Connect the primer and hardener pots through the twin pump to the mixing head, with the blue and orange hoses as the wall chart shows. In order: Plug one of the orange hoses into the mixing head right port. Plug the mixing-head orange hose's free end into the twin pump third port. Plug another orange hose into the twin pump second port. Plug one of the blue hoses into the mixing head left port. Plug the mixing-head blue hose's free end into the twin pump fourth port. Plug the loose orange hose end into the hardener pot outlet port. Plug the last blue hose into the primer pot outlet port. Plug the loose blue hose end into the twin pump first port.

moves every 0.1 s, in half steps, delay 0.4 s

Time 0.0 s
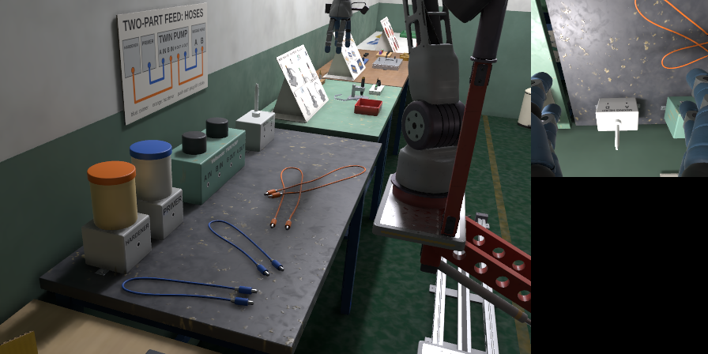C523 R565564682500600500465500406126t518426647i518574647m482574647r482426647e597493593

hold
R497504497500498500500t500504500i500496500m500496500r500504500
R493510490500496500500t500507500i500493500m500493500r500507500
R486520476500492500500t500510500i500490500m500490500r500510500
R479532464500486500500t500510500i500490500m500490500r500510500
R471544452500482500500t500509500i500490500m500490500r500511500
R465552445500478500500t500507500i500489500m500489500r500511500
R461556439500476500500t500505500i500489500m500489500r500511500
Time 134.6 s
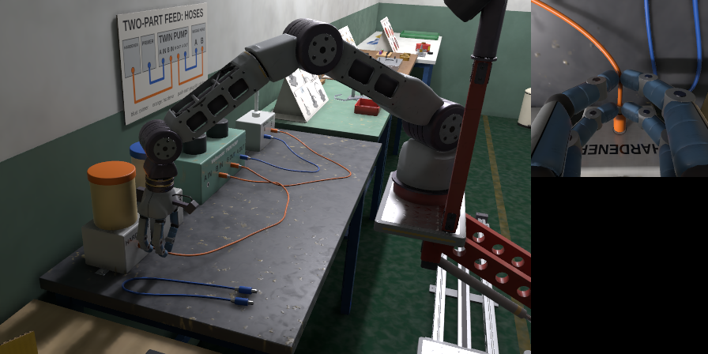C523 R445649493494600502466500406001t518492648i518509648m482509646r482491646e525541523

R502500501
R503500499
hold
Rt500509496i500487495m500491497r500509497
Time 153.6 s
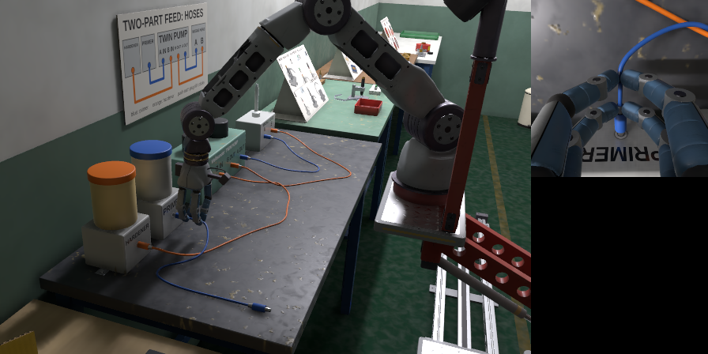C523 R460649530495600501466500406001t518493648i518509648m482510647r482491647e532523543

R488498503
R485498504
hold
R488500503
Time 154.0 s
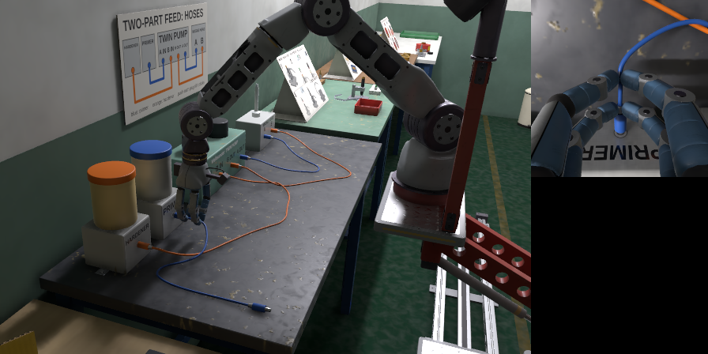C523 R459649531496600501466500406001t518493648i518509648m482510647r482491647e531524543

R490500502
hold
hold
hold
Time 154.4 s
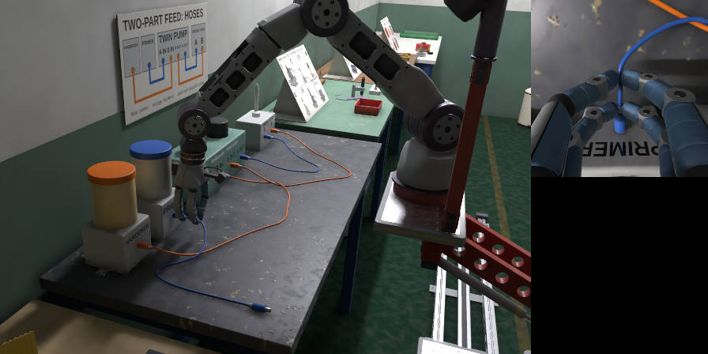C523 R458649531496600501466500406001t518493648i518509648m482510647r482491647e531525543

R496500500
R498500499
R501500498
R503500499
hold
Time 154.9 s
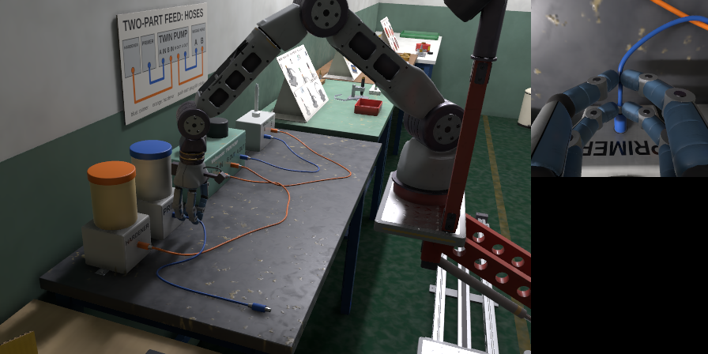C523 R458649531496600501466500406001t518493648i518509648m482510647r482491647e531524544

Rt500510496i500487495m500490496r500510496
Rt500508496i500490496m500493497r500506497
hold
hold
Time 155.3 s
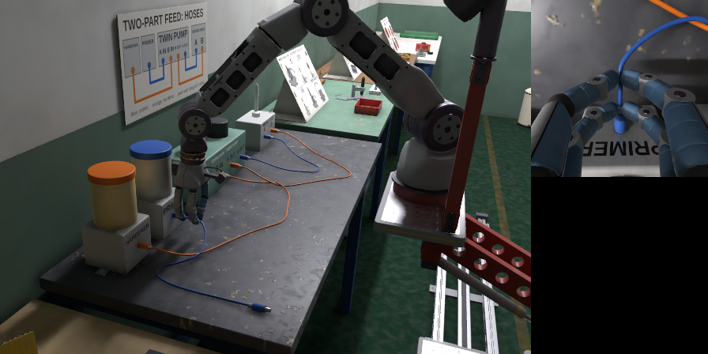C523 R458649531495600501466499406001t518493648i518509648m482510647r482491647e531524543

Rt500504497i500494497m500496498r500503498
Rt500498498i500501498m500502499r500498499
Rt500493499i500506499m500505500r500494500
Rt500493499i500507499m500506500
Rt500494500i500506500r500495501
R500500500t500498500i500503500m500502500r500498500
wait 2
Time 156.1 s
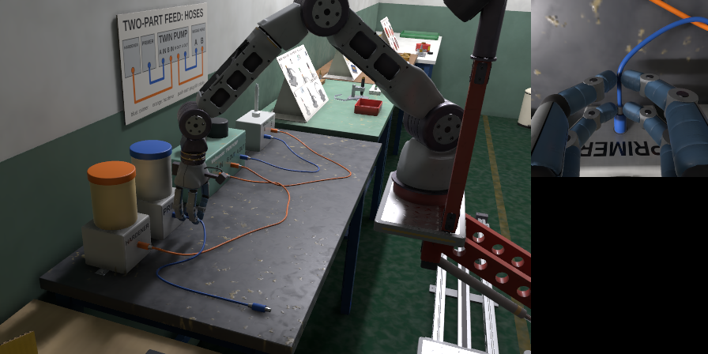C523 R459649531495600501466500406008t518488646i518512646m482512646r482488646e531524543

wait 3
R501496498
R501490498
R503480499499500497500
R505474498
R508470492499506497500
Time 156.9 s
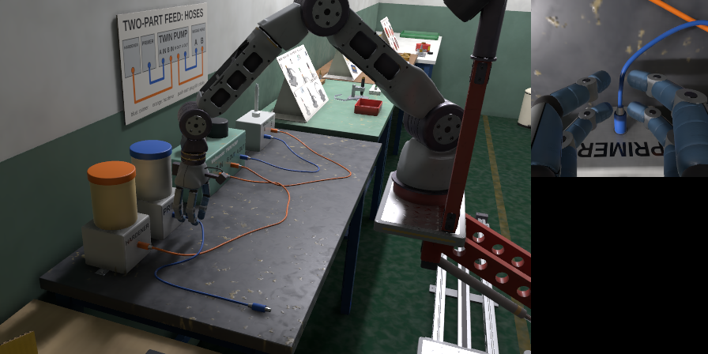C523 R459649531495600501466499406015t518484646i518516646m482516646r482485646e531524543

R511472485500512496500
R513480480500522496500
R519486473499530497500
R521494468498534499500
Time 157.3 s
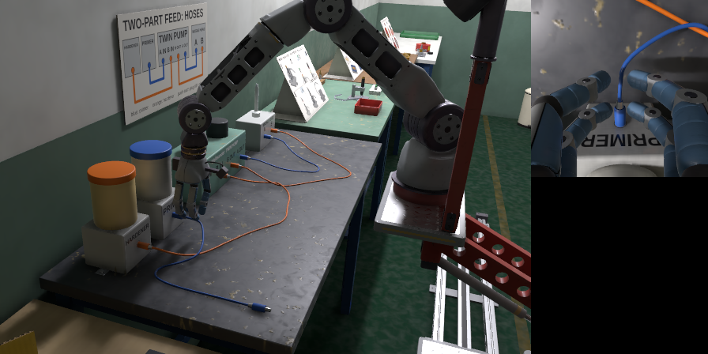C523 R460644530496600501465499406015t518484646i518516646m482516646r482485646e534521544

R523496464498538499500
R523500464498540499500
R523498464498540499500
R521500463499540497500
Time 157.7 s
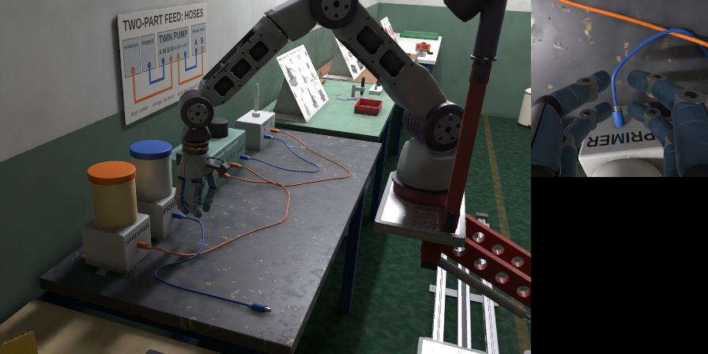C523 R463641525498600500448500415015t518484646i518516646m482516646r482485646e536519541

R518500464501540498500
R518502464500540500500
R517502466500540500500
R516502468498540499500
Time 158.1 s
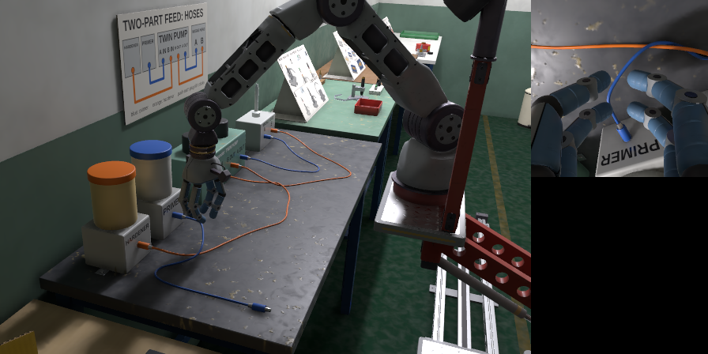C523 R468641517500600500423500436015t518484646i518516646m482516646r482485646e538518538

R514504469498540499500
R514504469500540500500
R513506466500540500500
R512504468500540500500
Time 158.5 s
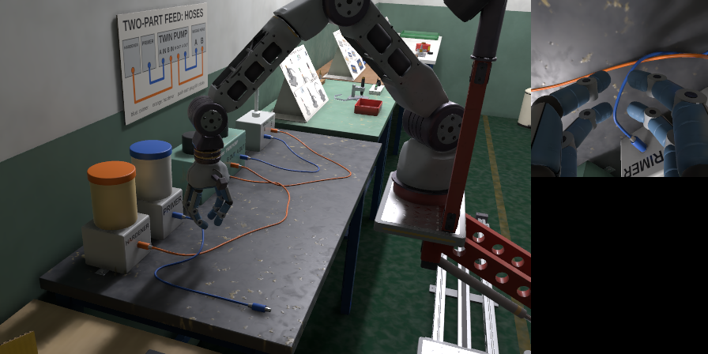C523 R471641510500600500410500457015t518484646i518516646m482516646r482485646e540517534

R514504469500540500500
R514504469500540500500
R514504469500540500500
R512502468500538500500
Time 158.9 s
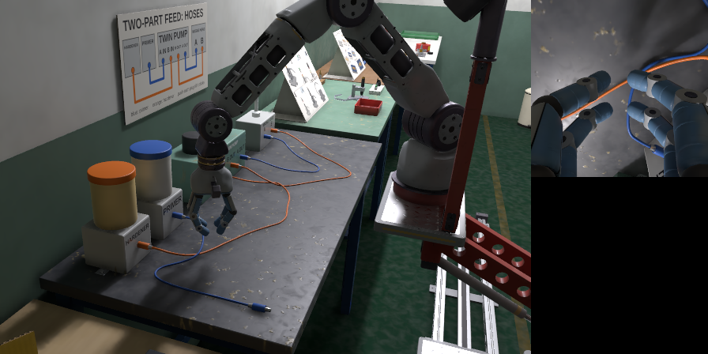C523 R474642504500600500401500484015t518484646i518516646m482516646r482485646e541518530

R512502468500538500500
R512504468500540500500
R513504466500540500500
R512504468500540500500
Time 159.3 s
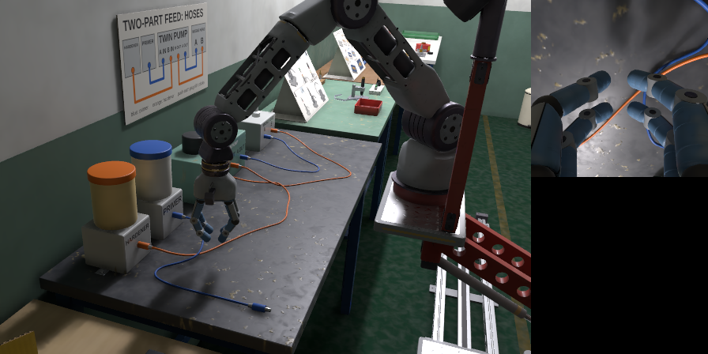C523 R477643497500600500401500515015t518484646i518516646m482516646r482485646e542518527

R514504469500540500500
R514504469500540500500
R512504468499540502500
R512504468499540502500
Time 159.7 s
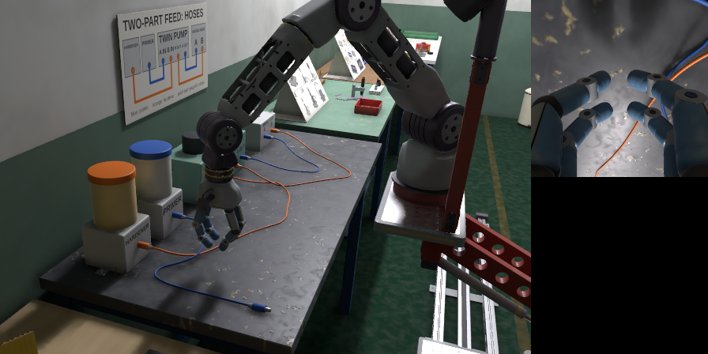C523 R480644490500600501410500543015t518484646i518516646m482516646r482485646e543519523

R514504469500540500500
R514504469498540499500
R513504466498540499500
R512504468500540500500
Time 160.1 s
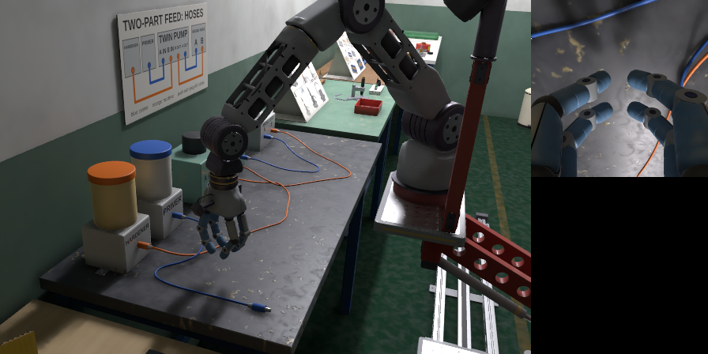C523 R482644485499600501423499564015t518484646i518516646m482516646r482485646e544519520

R513504466500540500500
R514504469500540500500
R512504468500540500500
R513504466500538500500
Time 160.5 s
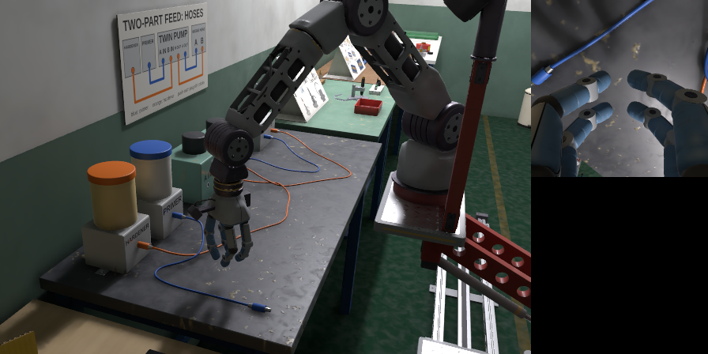C523 R485645477500600501447499585015t518484646i518516646m482516646r482485646e545521516

R513504466500538500500
R512504468500540500500
R512506468500540500500
R513508471500540500500
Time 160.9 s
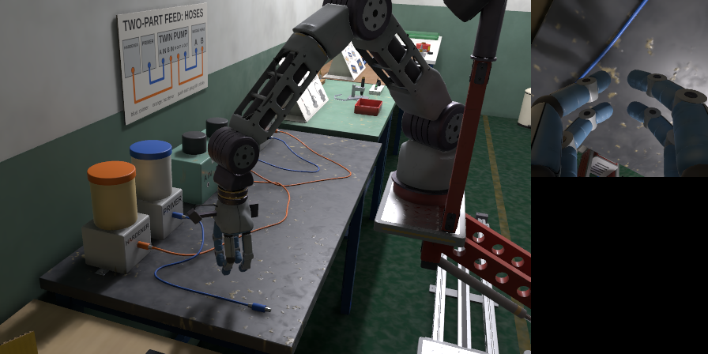C523 R488646471500600501470499595015t518484646i518516646m482516646r482485646e546522512

R512512473500540500500
R511518476500538500500
R509526480500536500500
R507532485500530500500
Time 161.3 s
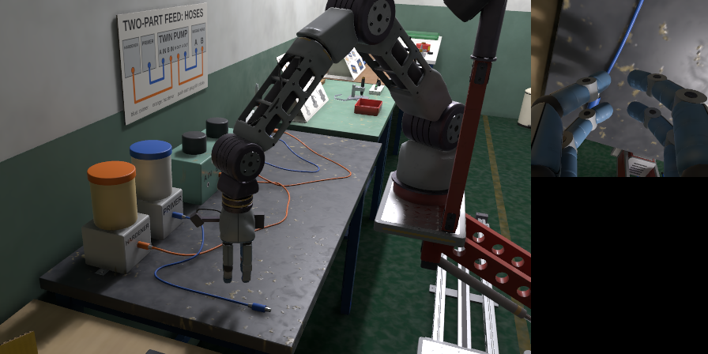C523 R491647464500600501502499600015t518484646i518516646m482516646r482485646e547524509

R505532489500524500500
R502530495500514500500
R502526496
R500518500497502501500
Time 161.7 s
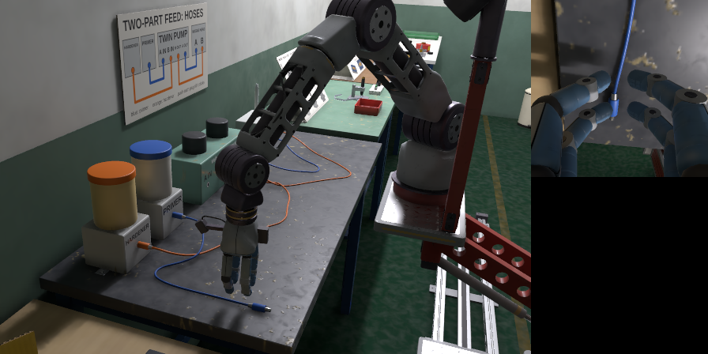C523 R492652461500600501523499597015t518484646i518516646m482516646r482485646e547527505

R500512500
R499506502500500500500
hold
hold
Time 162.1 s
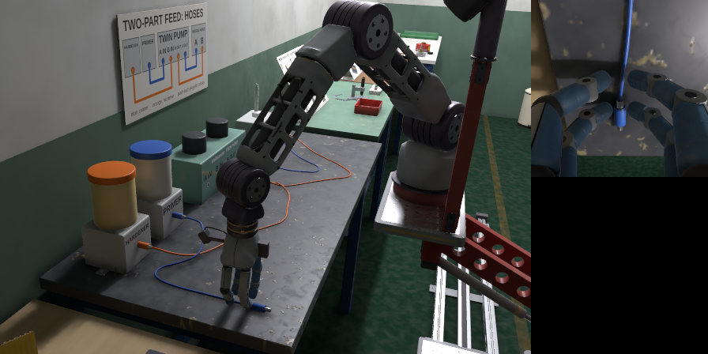C523 R493657460500600500530499596015t518484646i518516646m482516646r482485646e545530503

hold
R502502501500502500500
R504506500500504500500
R504508500500504500500
R502510501500504500500
R500508500
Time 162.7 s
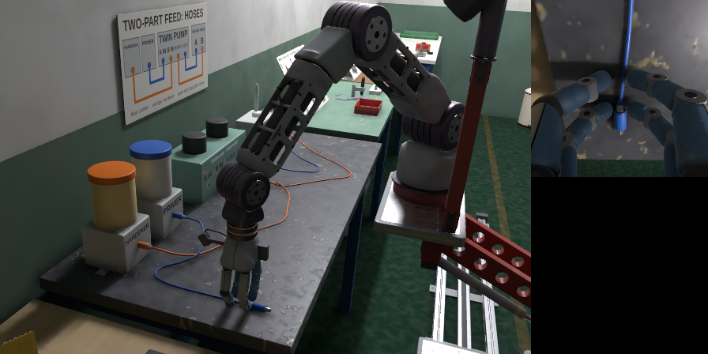C523 R493658460500600500530499595015t518484646i518516646m482516646r482485646e545530503

R500506500500502500500
hold
hold
Rt500503500i500497500m500497500r500503500
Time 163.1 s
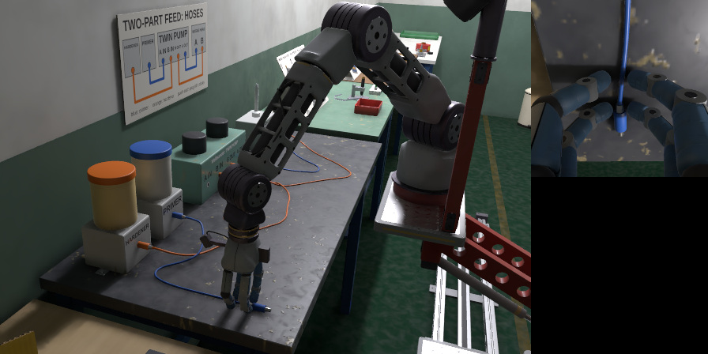C523 R493660460500600500533499595015t518484646i518516646m482516646r482485646e545531503

Rt500504500i500496500m500496500r500504500
Rt500504500m500496500
Rt500504500i500496500m500496500r500504500
Rt500504500i500496500m500496500r500504500
Rt500504500i500496500m500495500r500501500
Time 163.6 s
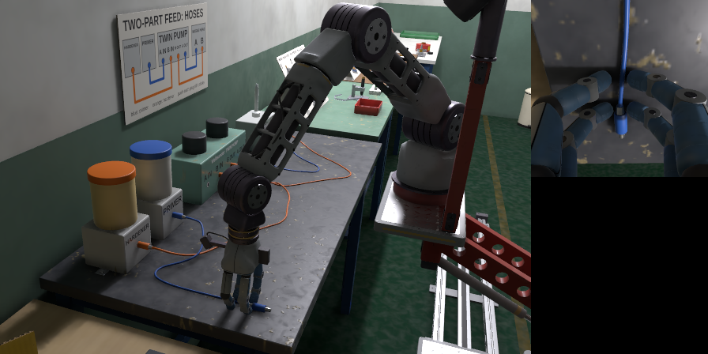C523 R493660460500600500533500594010t518487646i518513646m482513646r482487646e545531503

Rt500504500i500495500m500501500r500499500
Rt500505500i500495500m500501500
Rt500505500i500495500
Rt500506500i500494500
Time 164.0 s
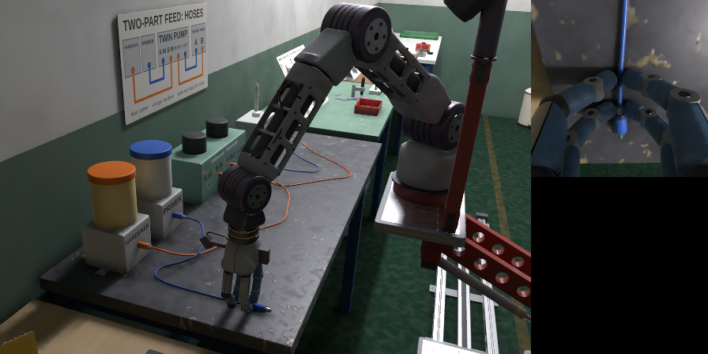C523 R493660460500600500533500594003t518491646i518510647m482511647r482488647e545531503

Rt500503499i500497499m500499500r500501500
Rt500507497i500491496m500493498r500507498
Rt500511494i500485493m500487495r500512495
Rt500513494i500482492m500485494r500515494
